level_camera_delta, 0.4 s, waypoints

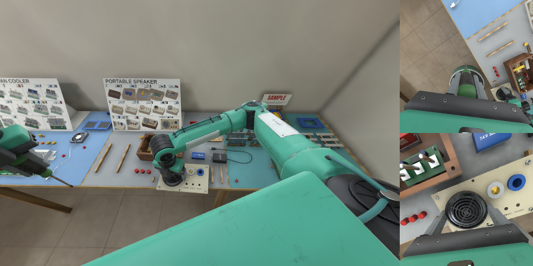R -118 570 252, 2 100 0, 96 -2 -27, 95. L -456 343 172, -3 100 2, 68 1 73, 29. Base. Head -20 49. Camera 614, 0 75 66, 100 0 0

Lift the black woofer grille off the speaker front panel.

R501502500500500500491 L500500500500500500471 B500500500 E500500
